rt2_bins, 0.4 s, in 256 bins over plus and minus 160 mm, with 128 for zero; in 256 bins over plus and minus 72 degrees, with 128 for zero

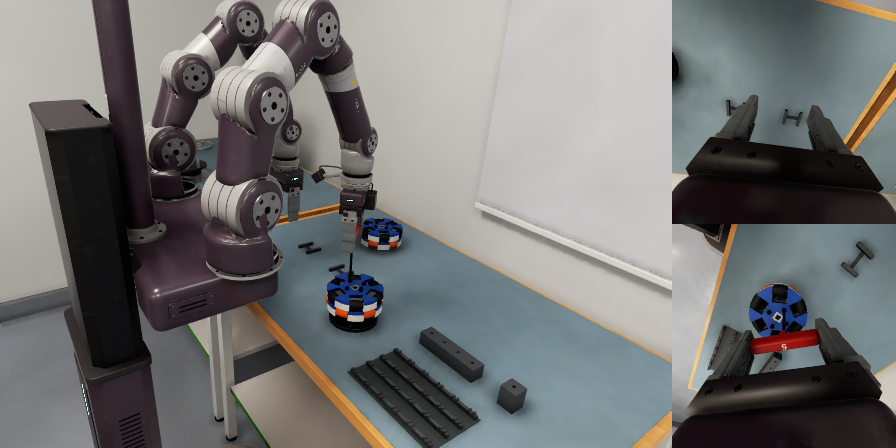R 364 -98 201, -1 0 -100, 75 66 -1, 83. L 356 187 163, 0 0 -100, 1 100 0, 70. Base. Camera -246 -859 669, 54 73 -41, 81 -58 4

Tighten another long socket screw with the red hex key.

0 127 128 128 129 128 219 56 128 128 128 128 128 128 66 128 128 128
